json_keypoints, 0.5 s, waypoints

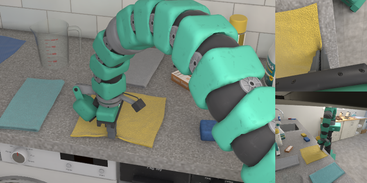R 686 -2 22, 7 -7 -99, -72 69 -10, 3. Camera -187 475 827, 70 -45 -56, -53 -85 1
{"arm": {"points": [677.5, 6.9, 140.9, 694.5, -9.6, 22.7, 678.3, 6.0, 20.4]}}

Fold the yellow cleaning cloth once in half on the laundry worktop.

{"arm": {"points": [724.9, -47.7, 178.7, 749.4, -62.0, 61.7, 735.1, -48.3, 58.8]}}
